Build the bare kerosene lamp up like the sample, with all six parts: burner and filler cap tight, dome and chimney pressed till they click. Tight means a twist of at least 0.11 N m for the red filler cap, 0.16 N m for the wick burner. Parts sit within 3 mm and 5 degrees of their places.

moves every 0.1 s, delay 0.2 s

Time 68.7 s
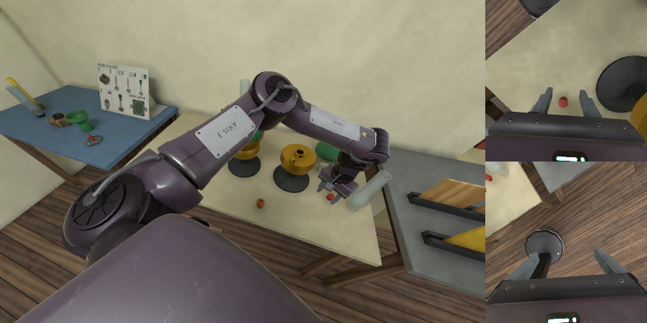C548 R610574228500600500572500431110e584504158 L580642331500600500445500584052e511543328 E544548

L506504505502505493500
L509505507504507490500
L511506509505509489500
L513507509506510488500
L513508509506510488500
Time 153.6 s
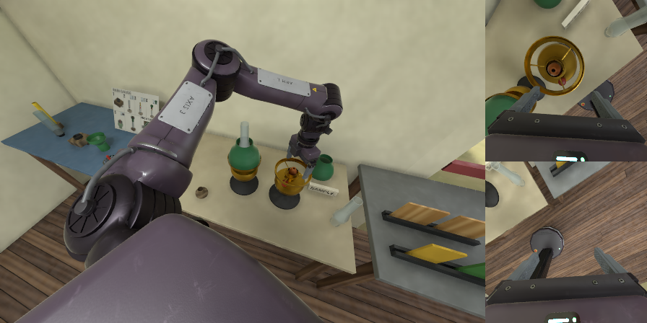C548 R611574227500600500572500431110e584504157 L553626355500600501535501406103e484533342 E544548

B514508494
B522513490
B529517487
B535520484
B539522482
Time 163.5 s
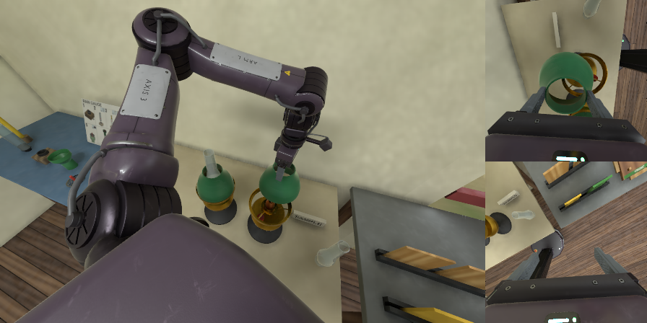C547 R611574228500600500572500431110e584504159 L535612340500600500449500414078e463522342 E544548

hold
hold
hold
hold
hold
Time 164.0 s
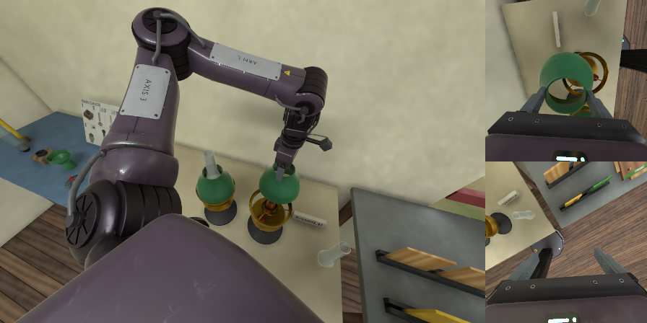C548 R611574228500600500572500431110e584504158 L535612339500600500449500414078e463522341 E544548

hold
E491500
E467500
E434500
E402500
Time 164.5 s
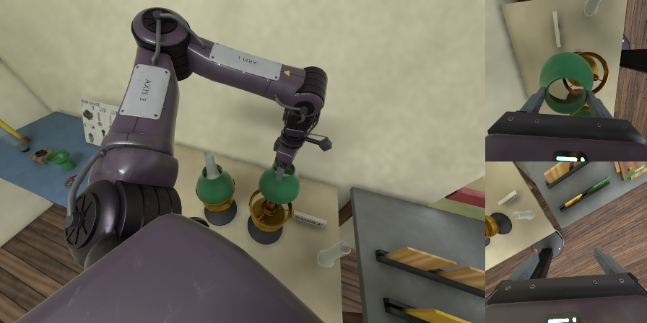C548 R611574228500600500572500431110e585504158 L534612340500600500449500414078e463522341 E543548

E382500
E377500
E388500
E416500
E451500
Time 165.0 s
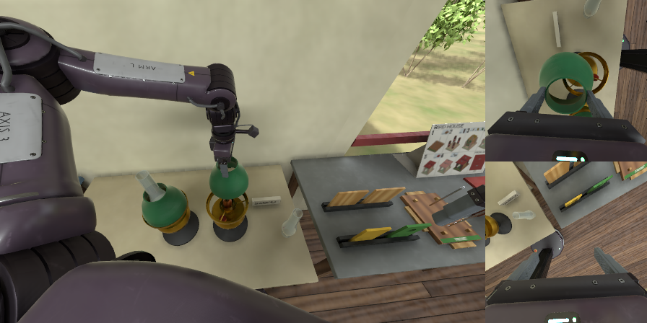C548 R598574282500600500597500474110e609504208 L478612343500600500497500400078e415522310 E515548

hold
hold
hold
hold
hold
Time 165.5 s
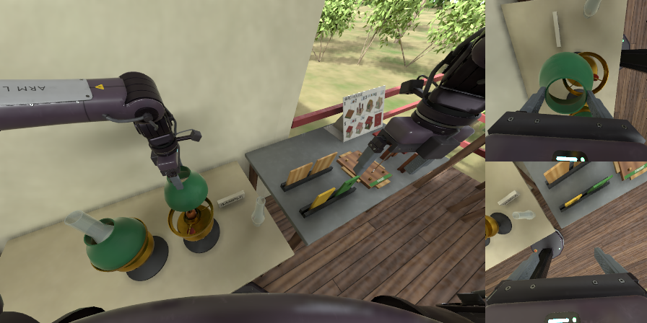C548 R579574308500600500600500503110e611504241 L446612332500600500526500403078e395522282 E498548

hold
L503500489
L505500479
L507500473
L508502472
L508506473
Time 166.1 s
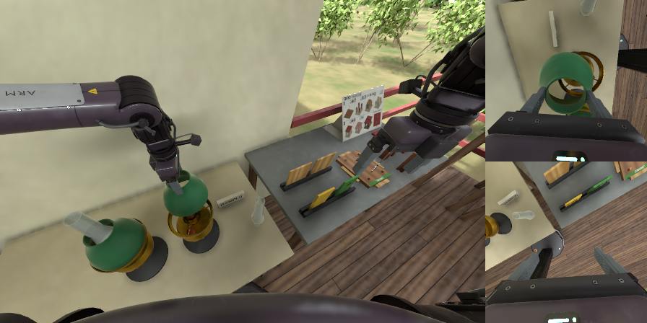C548 R579574308500600500600500503110e611504241 L448612326500600500526500403078e394522281 E498548

L507511476
L504517485
L502520494
L500518499
L500513500
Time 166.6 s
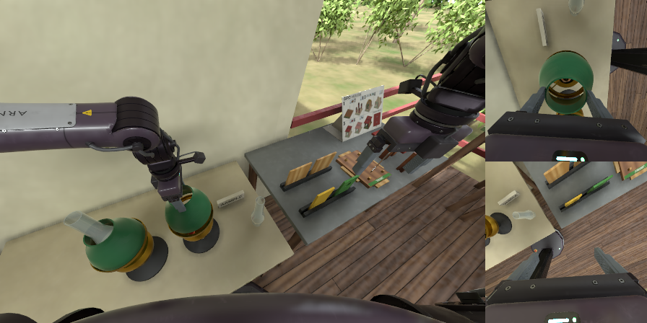C548 R579574309500600500600500503110e611504241 L451618316500600500526500403078e391525279 E498548

L500511499e502501503
L499509498
L499505499
hold
hold
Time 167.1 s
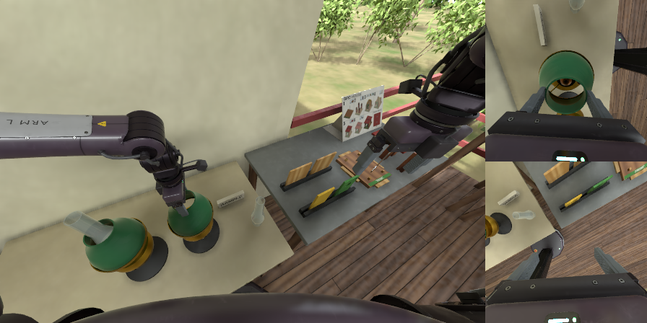C548 R579574308500600500600500503110e611504241 L451624316500600500526500403078e392527282 E498548

hold
L500500498
hold
hold
hold
L500501499500500500518
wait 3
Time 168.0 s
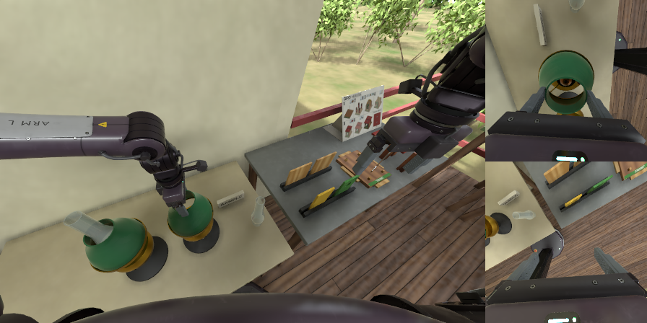C548 R579574308500600500600500503110e611504241 L451625316500600500526500403078e392527282 E498548

hold
hold
L500494499
L501484500
L512480503500500500470
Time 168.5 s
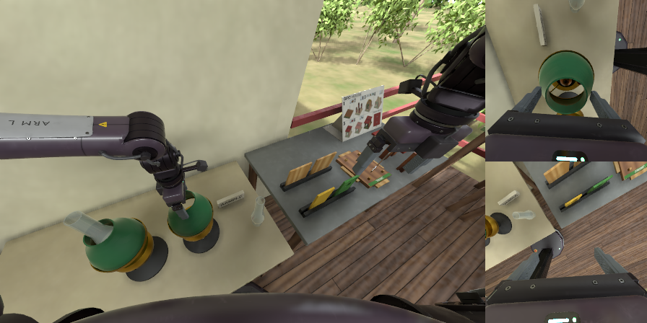C548 R579574308500600500600500503110e611504241 L451624316500600500526500403096e392527282 E498548

L530485508
L543493511
L549500511e541494528
L550505511e544497527
L550508510
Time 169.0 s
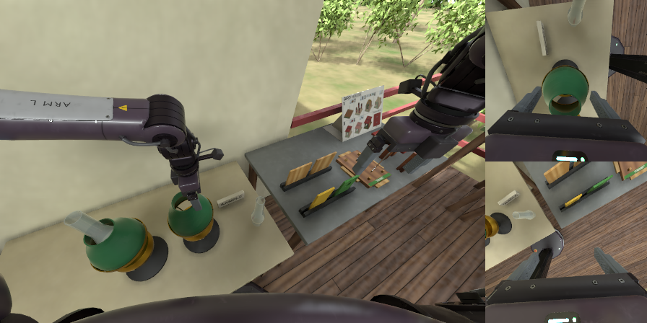C548 R579574309500600500600500503110e611504241 L462617319500600500526500403096e401523288 E498548

L549510509
L549512509
L549514509
L548517507
L545519506
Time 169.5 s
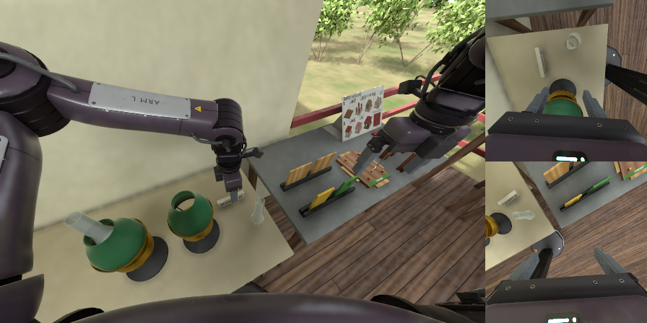C548 R579574308500600500600500503110e611504241 L490622325500600499526499403066e426525301 E498548

L542519505
L533519504
L521518502
L511516501
L503513500
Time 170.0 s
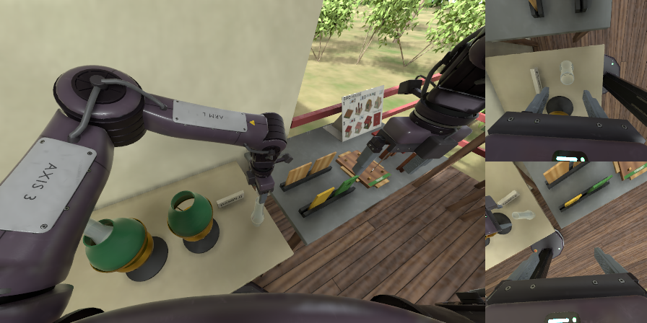C548 R579574308500600500600500503110e611504241 L515632329500600499526499403066e449533305 E498548

L499509499
hold
L499502499
hold
hold
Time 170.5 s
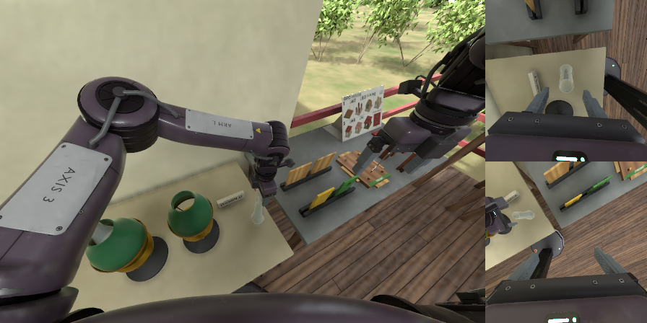C548 R579574308500600500600500503110e611504241 L517637329500600500526500403066e453537306 E498548

L499500499
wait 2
L499511498
L498523498
L498533498
L499537499
L500535499
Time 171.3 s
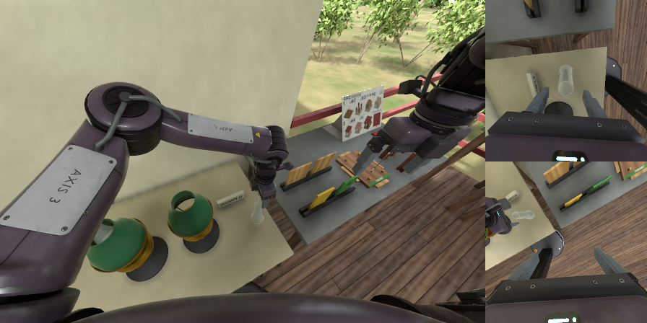C548 R579574308500600500600500503110e611504241 L517642329500600500526499403066e453540306 E498548

L499530499
L498522499
L499515499
L499508499
hold
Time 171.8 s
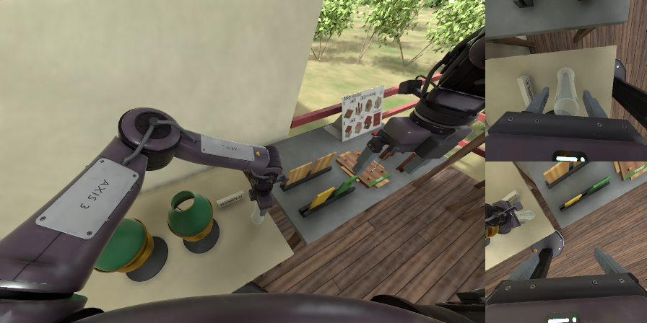C548 R579574308500600500600500503110e611504241 L516658329500600499526499403066e457551307 E498548

hold
L499500499501500500462
hold
L499500499500500500500
hold
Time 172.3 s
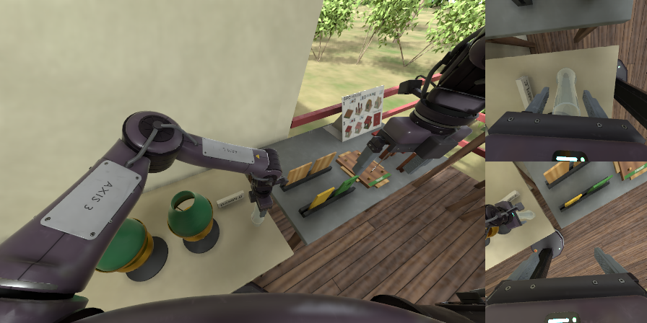C548 R579574308500600500600500503110e611504241 L516661329500600500526500403066e457552307 E498548

hold
hold
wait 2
L499499499
L499489499
L499477499e495482500
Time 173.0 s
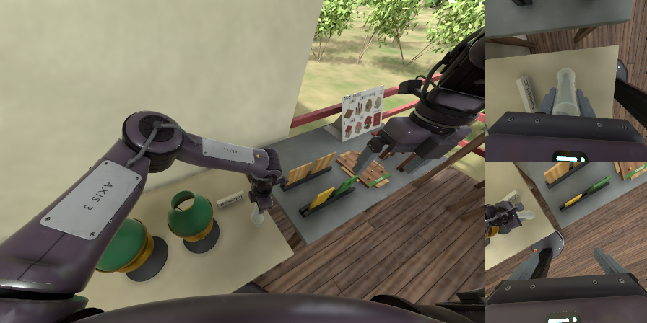C548 R579574308500600500600500503110e611504241 L516661329500600500526500403038e457552307 E498548

L499464499e493475499
L500457499e493471497
L499461499e494476497
L499470499e496482497
L499484499e498490498
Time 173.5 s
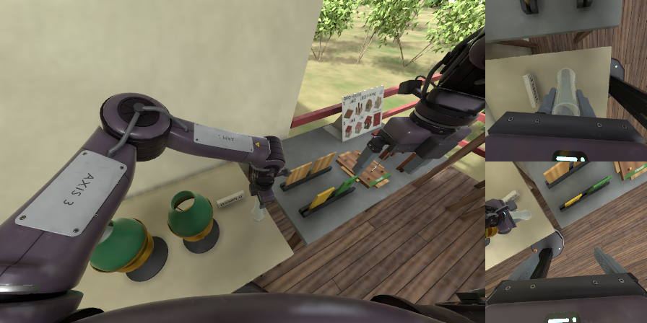C548 R579574308500600500600500503110e611504241 L516646329500600500526500403038e454541306 E498548

hold
hold
hold
hold
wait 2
L498501498
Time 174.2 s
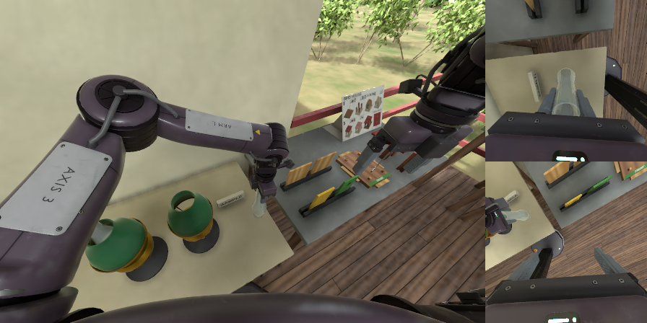C548 R579574308500600500600500503110e611504241 L516638329500600500526500403038e453536306 E498548

hold
L499500499
hold
L495494498
L488485496
L481473495
L476464493
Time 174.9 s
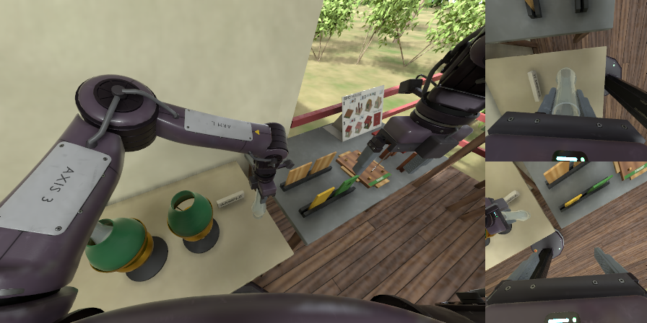C548 R579574308500600500600500503110e611504241 L516637328500600500526500403038e452536306 E498548

L474457493
L474455493
L474453495
L475452496e478465479
L476452496e481463475
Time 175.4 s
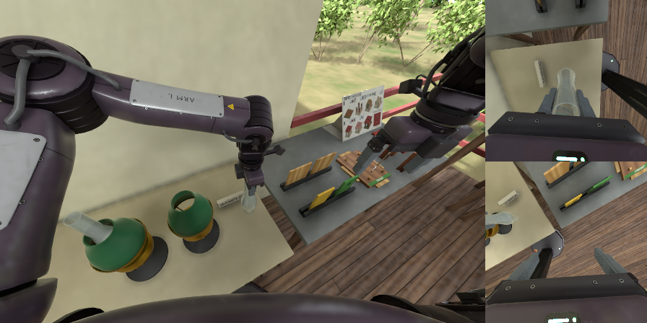C548 R579574308500600500600500503110e611504241 L504617326500600500526500403038e437524302 E498548

L477453495e483464471
L476453495e484468470
L473453496e484468466
L469456496e483473466
L465459495e482477465
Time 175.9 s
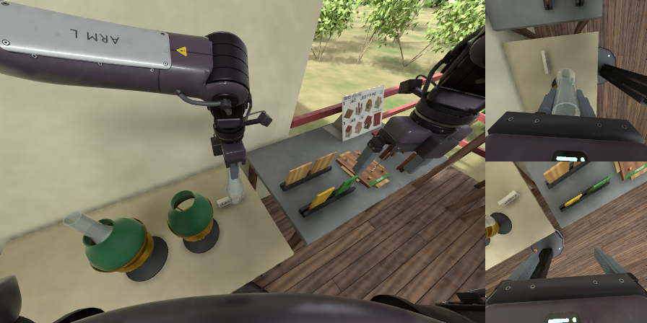C548 R579574308500600500600500503110e611504241 L491591324500600500526500403038e426505288 E498548

L459467495e481481464
L453476495e477489468
L449487496e473498474
L447498497e472503479
L448507497e472507482
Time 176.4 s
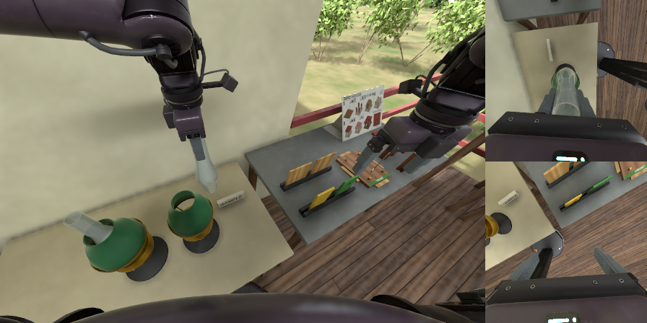C548 R579574309500600500600500503110e611504241 L470571322500600500526500403038e414494269 E498548

L451512497e473511486
L459513497e476513492
L471511498
L483507499
L494503499
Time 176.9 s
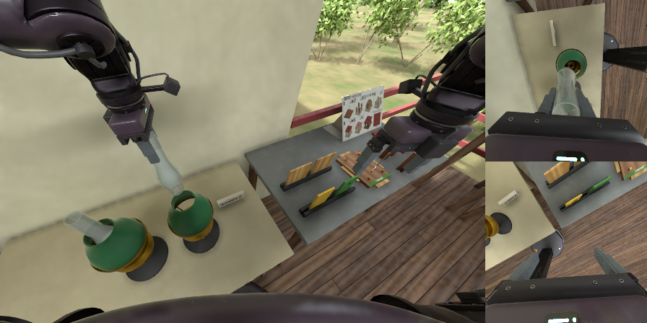C548 R579574309500600500600500503110e611504241 L444574321500600500526500403038e399499260 E498548

hold
hold
hold
L499500499
hold
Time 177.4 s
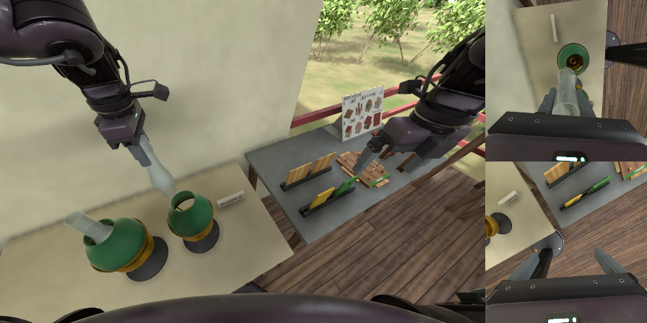C548 R579574309500600500600500503110e611504241 L440576321500600500526500403038e397500259 E498548

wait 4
L501500499
hold
hold
hold
L509500493
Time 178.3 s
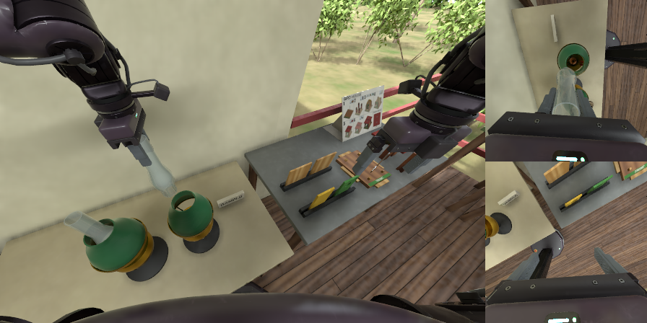C548 R579574309500600500600500503110e611504241 L440576321500600500526500403038e397500259 E498548

L519501488
L525505486
L525510488
L516520492
L505528497
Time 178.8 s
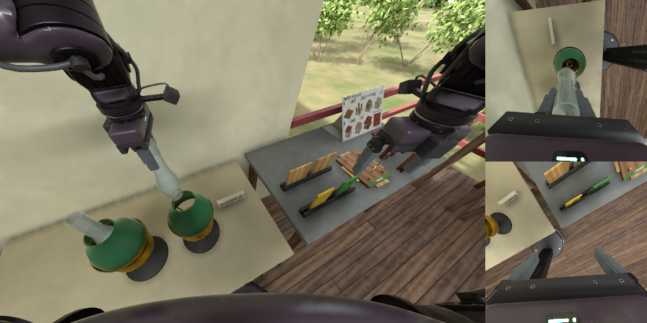C548 R579574309500600500600500503110e611504241 L447577318500600500526500403038e398500260 E498548

L499532499
L499532499e497509509
L500532498e498508509
L500530498
L499526499e495514513
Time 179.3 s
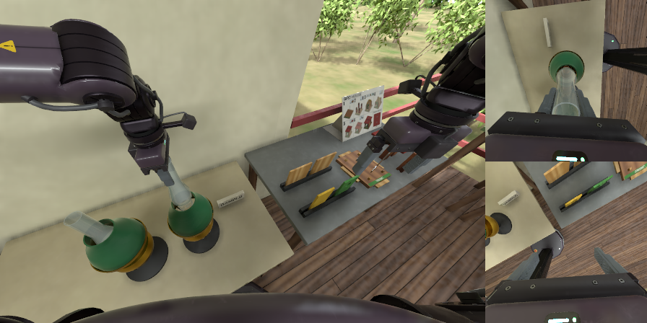C548 R579574308500600500600500503110e611504241 L451591316500600500526500403038e397504266 E498548

L499521499e494516512
L499516499e496512509
L500511498
L500506498
hold
